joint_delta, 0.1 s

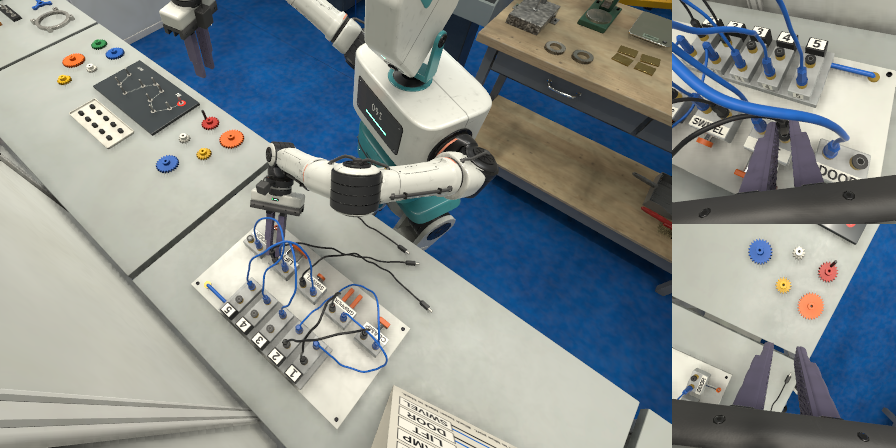R joints 133 41 -100 76 -70 114 84, 477 -302 1221, 9 -9 -99, -76 -65 -1, 27. L joints 113 2 -122 96 -96 89 -39, 500 106 939, 41 50 -76, 78 -63 0, 14. Torso joints 351. Base. Camera 527 524 1767, -23 -44 -87, -89 45 0

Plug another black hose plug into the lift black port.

L499499500502499500504486 B500500500
